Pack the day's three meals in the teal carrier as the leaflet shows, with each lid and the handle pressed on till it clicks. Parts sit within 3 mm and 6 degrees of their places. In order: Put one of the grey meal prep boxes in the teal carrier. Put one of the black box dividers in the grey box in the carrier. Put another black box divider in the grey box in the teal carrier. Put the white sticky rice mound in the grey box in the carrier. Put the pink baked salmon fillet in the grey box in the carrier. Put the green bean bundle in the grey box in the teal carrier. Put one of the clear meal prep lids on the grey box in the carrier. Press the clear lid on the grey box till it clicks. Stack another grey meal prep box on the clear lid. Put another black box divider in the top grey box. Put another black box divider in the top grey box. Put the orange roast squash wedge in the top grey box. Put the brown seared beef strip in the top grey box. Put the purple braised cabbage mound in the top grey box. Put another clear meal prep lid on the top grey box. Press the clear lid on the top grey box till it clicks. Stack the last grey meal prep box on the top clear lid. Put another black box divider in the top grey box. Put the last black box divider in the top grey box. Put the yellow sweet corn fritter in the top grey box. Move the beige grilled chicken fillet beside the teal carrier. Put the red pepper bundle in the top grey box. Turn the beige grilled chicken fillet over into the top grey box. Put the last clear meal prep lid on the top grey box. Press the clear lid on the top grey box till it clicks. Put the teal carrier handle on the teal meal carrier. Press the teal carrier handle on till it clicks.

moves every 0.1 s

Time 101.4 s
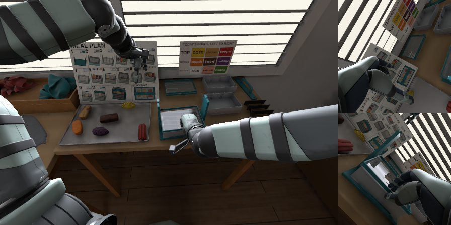C546 R518609333495593536485464592012t513526605i520550605m506551605r491534551e560520265 L476567366500600500476500403056t512508604i512414605m505463562r492466555e427518290 E521546

R500483500499500500500m499502501r500499504
R499482509496500500500r500500503
R497486521491500499500r500500502
R496491533486500498500
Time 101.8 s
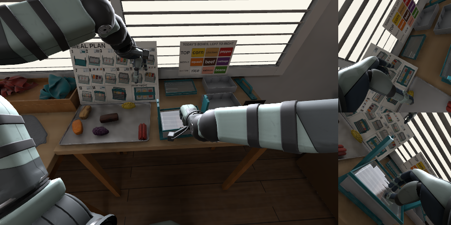C546 R517602340496596527485473595012t513527605i520552605m505552605r492534555e561518263 L476566366500600500476500403056t512508604i512414605m505463562r492466555e426518291 E521546

R494496536484500498500r500500501
R496507524489500499500
R498517509495500500500
R501513501
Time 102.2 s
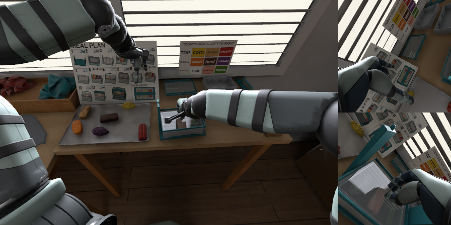C546 R515607348498599513484487598013t513527605i520552605m505552605r492534555e557524269 L476567366500600500476500403056t512508604i512414605m505463562r492466555e427518290 E521546

hold
R501500498
R500500498
hold
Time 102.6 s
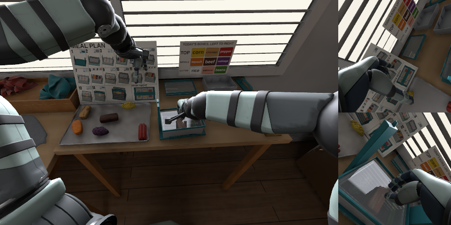C546 R515607348498599514485486598013t513527605i520552605m505552605r492534555e557525269 L476566366500600500476500403056t512508604i512414605m505463562r492466555e427518290 E521546

R500502499
R500505499
R501507499
R501507498
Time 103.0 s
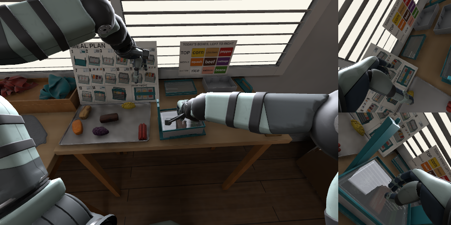C546 R515608349498599514485486598012t513527604i520552605m505552605r492534555e557525270 L476566366500600500476500403056t512508604i512414605m505463562r492466555e427518291 E521546

Rt499500500
hold
R501506500
hold
R501505499t499499500
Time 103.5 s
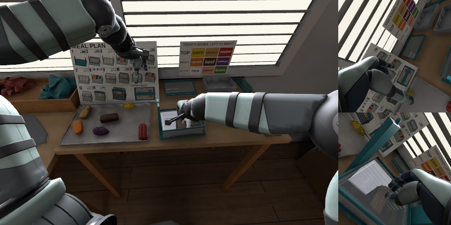C545 R515609349497599514485486598012t513527604i520552605m505552605r492534555e557526271 L476566367500600500476500403056t512508604i512414605m505463562r492466555e427519291 E521546

R501497499
R501488499t499498501
R501475499
R500466497t500500501
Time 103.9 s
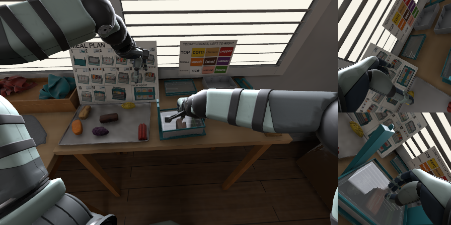C546 R515604348498599513485486598014t512526605i520552605m505552605r492534555e557523268 L476567366500600500476500403056t512508604i512414605m505463562r492466555e427518290 E521546

R501457497t500501500
R502451499t501500499i500502500m500502500
R508451506t500496499i500504500m500504500
R515458514501500500500m500504500
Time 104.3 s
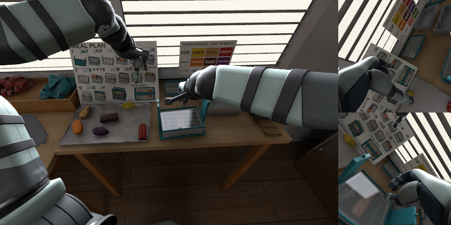C546 R516585350498599514484486598015t513526604i520553605m505554605r492534555e558516262 L476566366500600500476500403056t512508604i512414605m505463562r492466555e427518291 E521546

R525477525502500501500
R533498532503500501500
R536511534503500501500
R536516532503501500500
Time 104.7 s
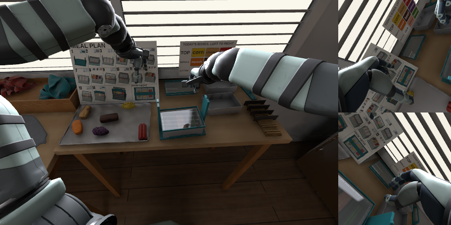C546 R528581363497598517485483597021t512523604i520556605m505556605r492534555e562521266 L476567366500600500476500403056t512508604i512414605m505463562r492466555e427518291 E521546

R538519528504501500500
R541520521504500500500
R545521512504500501500
R547522504504500501500e533517503
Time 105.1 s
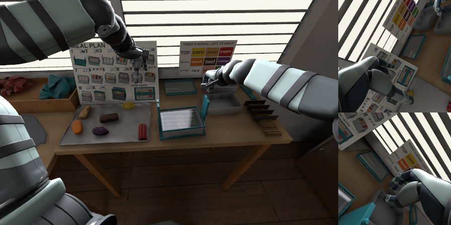C546 R546590373497598522485478596021t512522604i520556605m505556605r492534555e570529271 L476567366500600500476500403056t512508604i512414605m505463562r492466555e427518290 E521546

R547523496504500501500e536514498
R546522491504500500500e535512494
R541525489504500500500e531512493
R535528489503500501500
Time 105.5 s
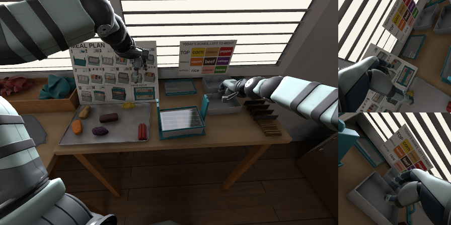C546 R564600371496596527485472595021t512522604i520556605m505556605r492534555e584534269 L476566366500600500475500403056t512508604i512414605m505463562r492466555e426518290 E521546

R522528493
R509523497
R501513499
hold
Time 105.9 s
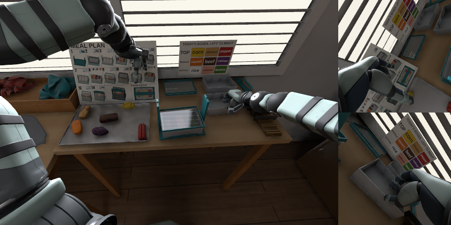C546 R570610370495596528486471595021t512522604i520556605m505556605r492534555e589539269 L476566366500600500476500403056t512508604i512414605m505463562r492466555e426518290 E521546

hold
R500499498
R500501498
R500507498
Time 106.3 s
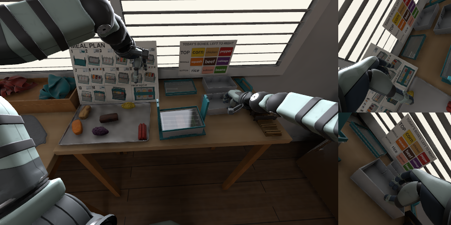C546 R570610370495596529486471595021t512522604i520556605m505556605r492534555e589539270 L476566366500600500476500403056t512508604i512414605m505463562r492466555e426518290 E521546

R500514497
R500517497
R500515498t501501500i500499500m500498500
R500509499t501504500i500496500m500495500
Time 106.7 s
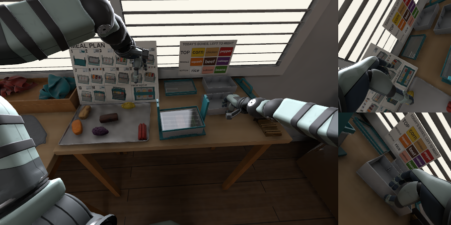C546 R570617369495596528486471595021t512523604i520556605m505556605r492534555e590542271 L476566366500600500476500403056t512508604i512414605m505463562r492466555e426518290 E521546

R500504499
Rt500504500i500496500m500495500
Rt500503500i500496500m500495500
Rt500503500i500496500m500495500
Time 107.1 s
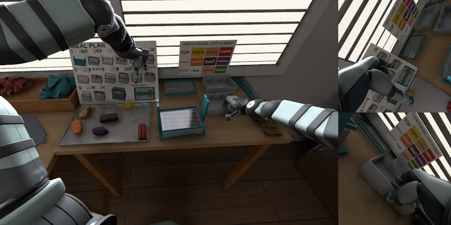C546 R570618369495596528486471595011t513527604i520551605m505550605r492534555e590543271 L476566366500600500476500403056t512508604i512414605m505463562r492466555e426518290 E521546

Rt500503500i500496500m500495500
Rt500503500i500496500m500495500
Rt500503500i500495500m500495500
Rt500504500i500495500m500500499
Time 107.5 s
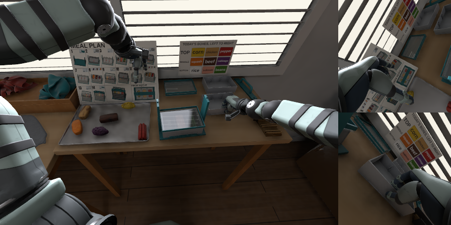C546 R570618369495596528486471595003t513530604i520546605m505544606r492534555e590543271 L476566366500600500476500403056t512508604i512414605m505463562r492466555e426518290 E521546

Ri500496500
Rt500503499i500499499m500496498
Rt500508497i499496498m499493498r500500498
R500498499t501513495i498494497m499491497
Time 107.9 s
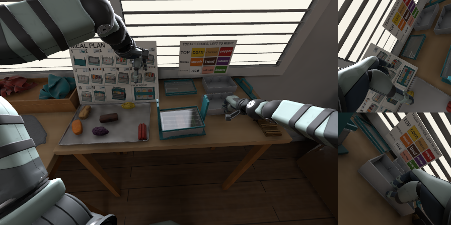C546 R570618369495596528486471595000t513531604i520544605m505544605r492534555e590543271 L476566366500600500476500403056t512508604i512414605m505463562r492466555e426518290 E521546

R500488499t501514494i498494497r500500497
R500475498i498493497m500492496
R500460498501501500500r500500498
R500448498t502513495r500500498
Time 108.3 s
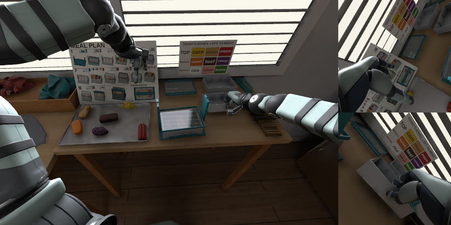C546 R570609369495596529486471595000t513532604i520544605m507543606r492534552e589537269 L476566366500600500476500403056t512508604i512414605m505463562r492466555e426518290 E521546

R500442498r500500498
R499443497
R495443495m497491495r500500498
R489446491
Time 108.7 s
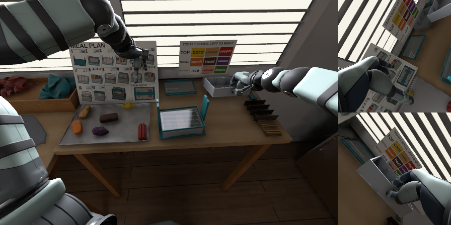C546 R569585369496596529486471595000t513532604i520544605m506543606r492534550e586526262 L476566366500600500476500403056t512508604i512414605m505463562r492466555e426518290 E521546

R479451485502500500500e492478483
R469461478r500501498
R461475472502499500500
R456488469503499500500
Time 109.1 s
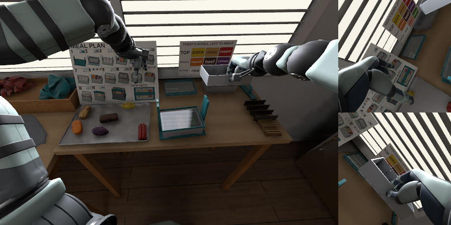C546 R557568360495595531486469594000t513532604i520544605m504543605r492535548e581516254 L476566366500600500476500403056t512508604i512414605m505463562r492466555e426518290 E521546

R454497468503500500500
R453502468503500500500r500501499
R453504468503500500500
R453504468503499501500
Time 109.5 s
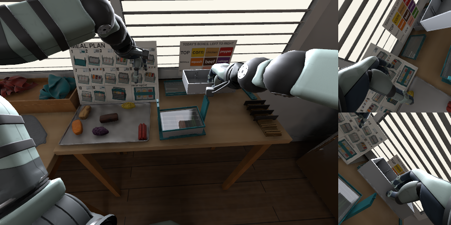C546 R537568347495593535486464592000t513532604i520544605m504543605r492536547e574509247 L476566366500600500476500403056t512508604i512414605m505463562r492466555e426518290 E521546

R453503468503499501500
R456504470503500500500
R469509478502500500500
R483513487t501513495
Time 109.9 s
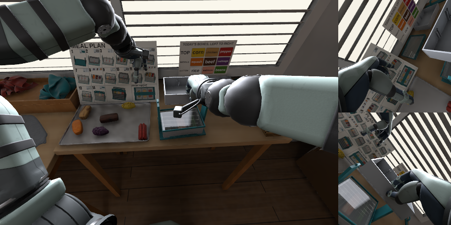C546 R519571336495592539486461591000t513532604i520544605m504543605r492536547e564505244 L476566366500600500476500403056t512508604i512414605m505463562r492466555e427518291 E521546

R494509495
hold
hold
R501498498501500500500
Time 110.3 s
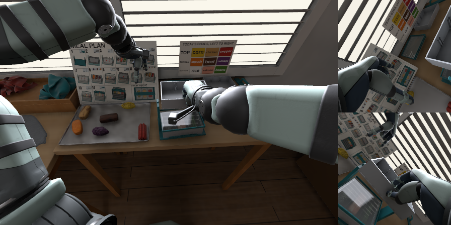C546 R517574334494592538486461591000t513532604i520544605m504543605r492536547e562505244 L476567366500600500476500403056t512508604i512414605m505463562r492466555e427518290 E521546

hold
hold
R501500499503497500500t500513496
R501504500505495500500
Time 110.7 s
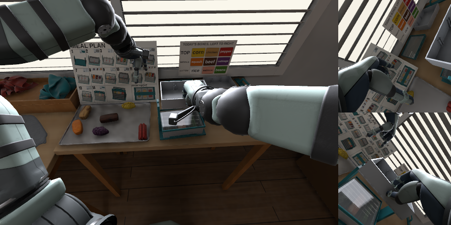C546 R518574335494591540484459590000t513532604i520544605m504542605r492536547e563505244 L476566366500600500476500403056t512508604i512414605m505463562r492466555e427518291 E521546

R501518499505496500500e506508514
R500533499504498500500e501513522
R500543499
R500543500501499499500
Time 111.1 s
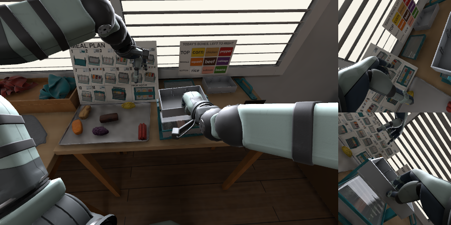C546 R517586335492589544481455587000t512532604i520544605m504543605r492536547e564509252 L476566366500600500476500403056t512508604i512414605m505463562r492466555e427518291 E521546

R500535499504499499500
R501525497507500498500
R502514497508500498500m500490494
R501507497507500498500
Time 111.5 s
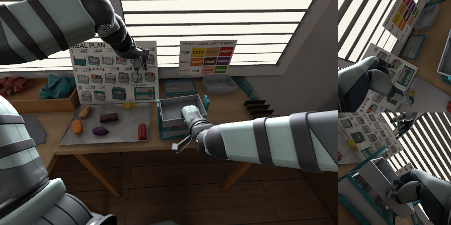C546 R518598335494586551479449583000t512532604i520544605m503543605r492536547e559515259 L476566366500600500476500403056t512508604i512414605m505463562r492466555e427518290 E521546

hold
hold
R500499499501500500500
hold
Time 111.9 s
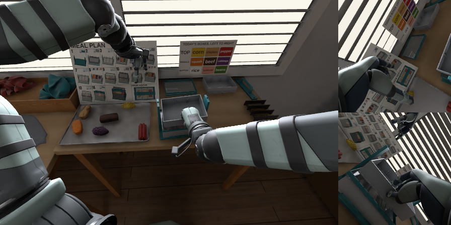C546 R518598335495584554479446581000t512532604i520544605m501542605r492536547e558515260 L476566366500600500476500403056t512508604i512414605m505463562r492466555e427518290 E521546

hold
R501500498499499500500
R500501498498498501500
R501502498
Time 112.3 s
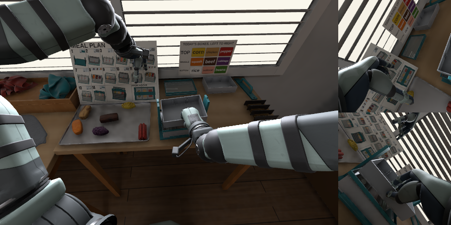C546 R518599335494585553477447582000t512532604i520544605m501542605r492536547e559515260 L476566366500600500476500403056t512508604i512414605m505463562r492466555e427518290 E521546

R501504498499499501500
R501505498
R500505499
R498503498
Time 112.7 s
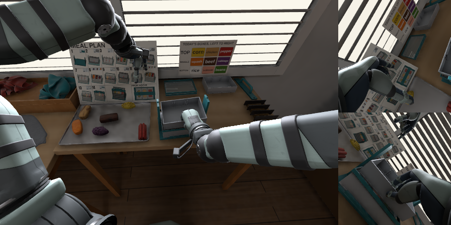C546 R518601335493585552477448582000t512531604i520544605m501542605r492536547e560517262 L476566366500600500476500403056t512508604i512414605m505463562r492466555e427518290 E521546

R496501498501499501500t500513495m503490494
R498501498500499503500
R502502499500500505500
R503502496500500504500
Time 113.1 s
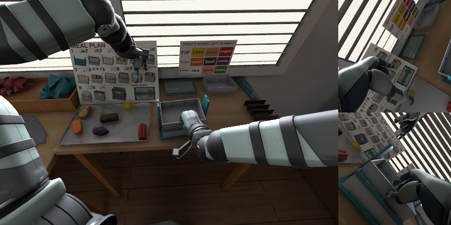C546 R517603334489585551479448582000t512531604i520544605m502541605r492536547e561518263 L476566366500600500476500403056t512508604i512414605m505463562r492466555e427518290 E521546

R503500494
hold
R501499497499500500500
R500500499496500500500
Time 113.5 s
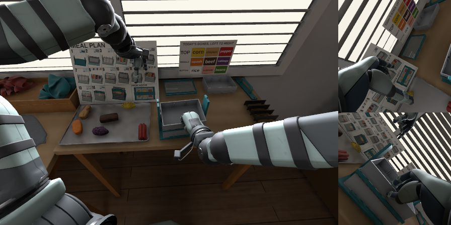C546 R517603333488585551479448583000t512531604i520543605m502541605r492536547e562518263 L476566366500600500476500403056t512508604i512414605m505463562r492466555e427518290 E521546

R500500501493500499500
R500499502492500499500
R501499502492500499500
R501499501
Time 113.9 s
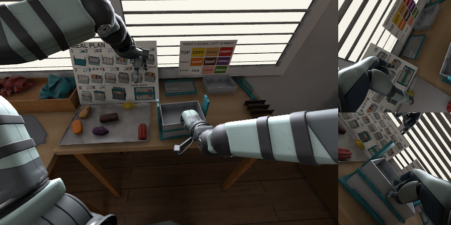C546 R517603334489591541478458588000t512531604i520543605m502541605r492536547e563517261 L476566366500600500476500403056t512508604i512414605m505463562r492466555e427518290 E521546

R501499500t499513495m502491495
R501499500501500500500
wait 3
Rt499507498i499496499m501495498
Rt500500501i500499500m500499500
Rt500499500i500501500m500501500
